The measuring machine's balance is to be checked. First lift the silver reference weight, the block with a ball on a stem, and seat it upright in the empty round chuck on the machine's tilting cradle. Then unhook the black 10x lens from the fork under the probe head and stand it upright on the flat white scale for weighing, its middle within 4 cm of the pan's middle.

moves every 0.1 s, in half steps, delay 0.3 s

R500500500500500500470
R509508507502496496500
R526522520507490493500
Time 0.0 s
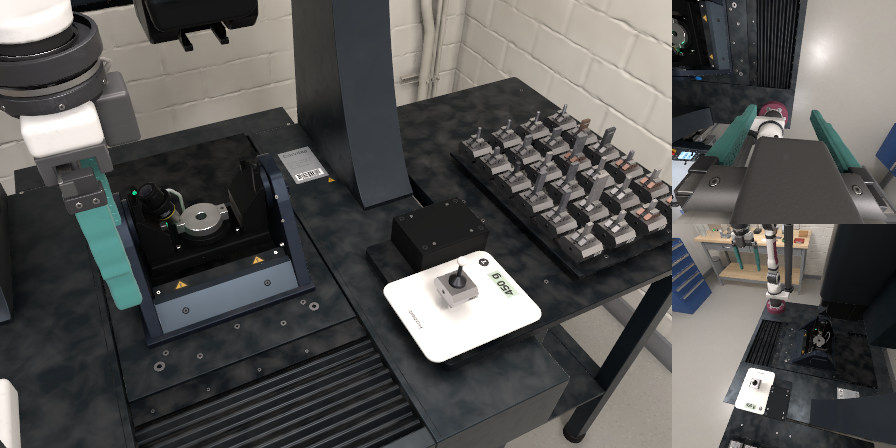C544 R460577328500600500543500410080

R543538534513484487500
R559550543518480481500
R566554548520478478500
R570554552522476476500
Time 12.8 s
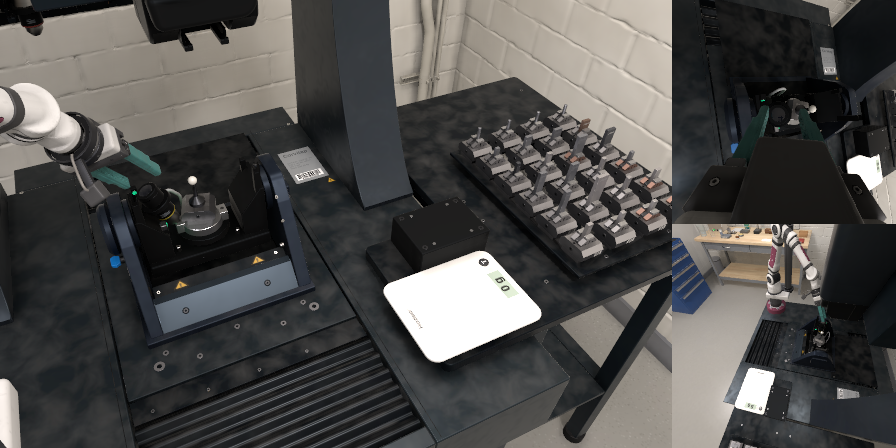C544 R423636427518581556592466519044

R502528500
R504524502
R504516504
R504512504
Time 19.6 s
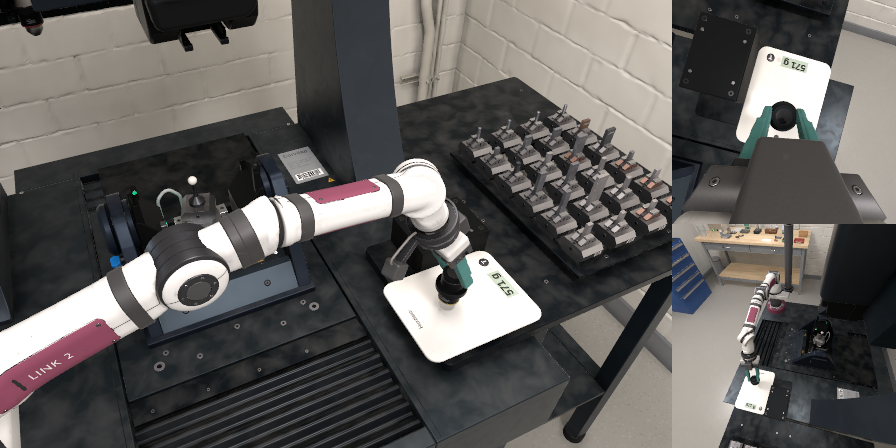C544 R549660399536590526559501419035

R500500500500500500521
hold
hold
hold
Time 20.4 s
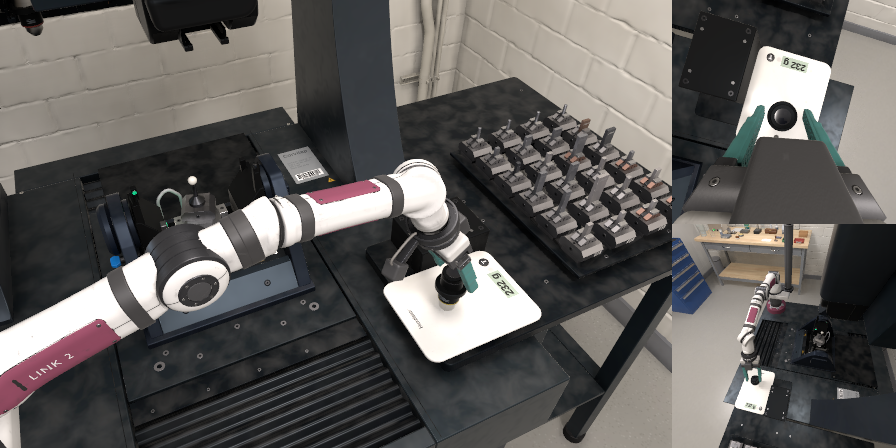C544 R549660399536590526559501419056

R477452486
R469436481
R466428477
R464426477
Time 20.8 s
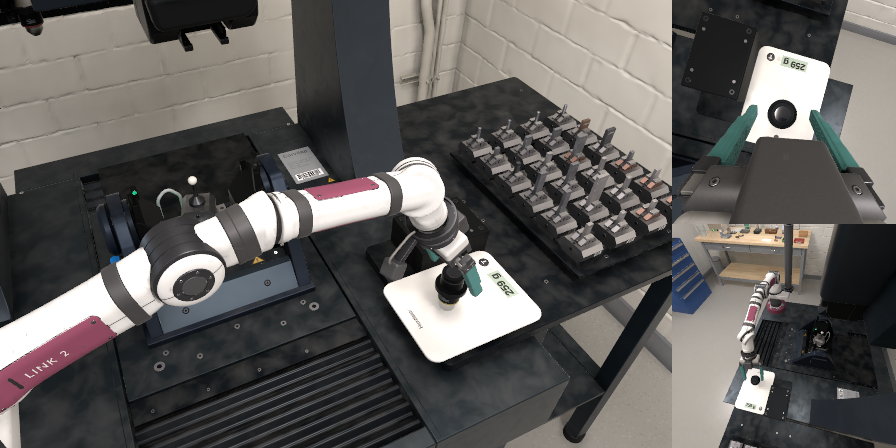C544 R548658398536590527559501419080

R468436479
R473450484
R483468490
R492484495
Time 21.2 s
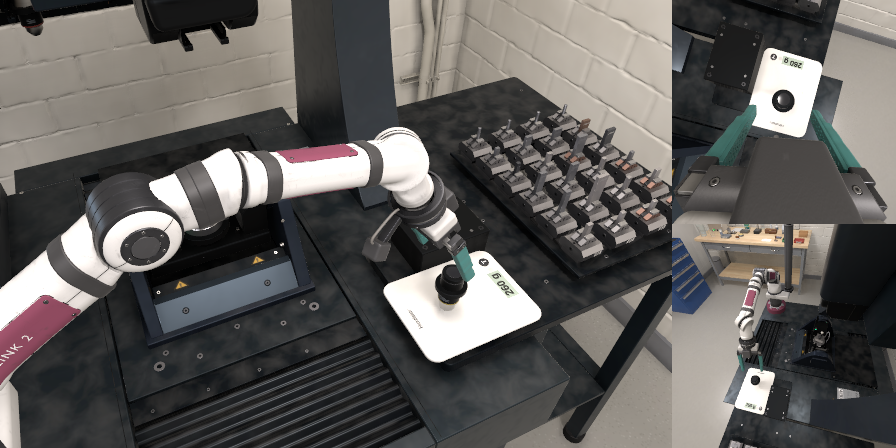C544 R541644393536589527559500419080

R498496500
hold
hold
hold
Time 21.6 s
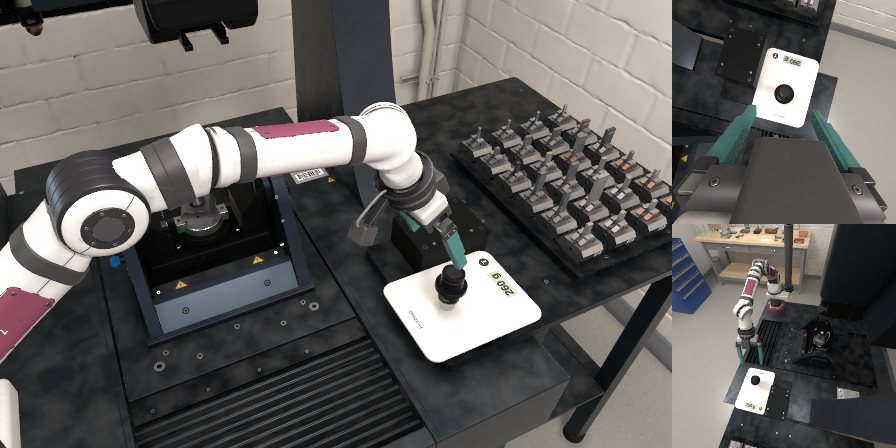C544 R537636391536589527559500419080

hold
hold
hold
hold
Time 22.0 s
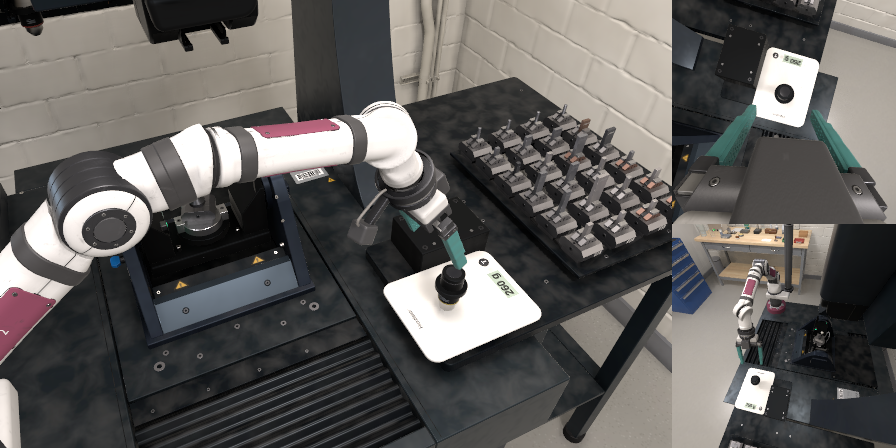C544 R537636391536590526559501419080

hold
hold
hold
hold
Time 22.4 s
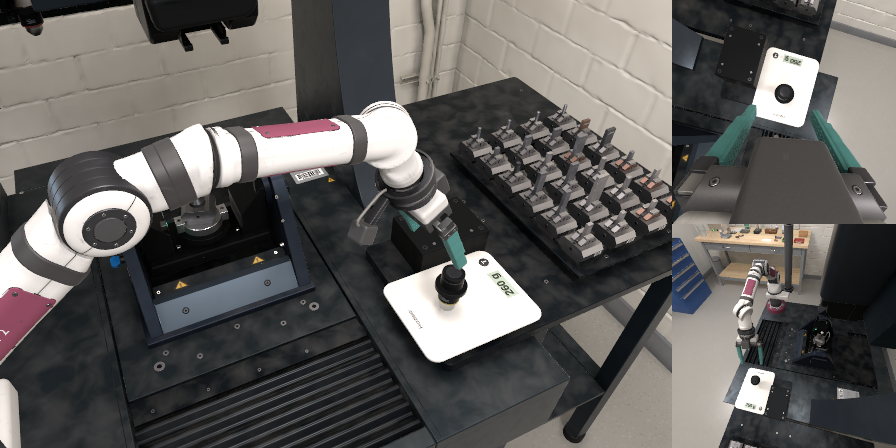C544 R537636391536590526559501419080

done
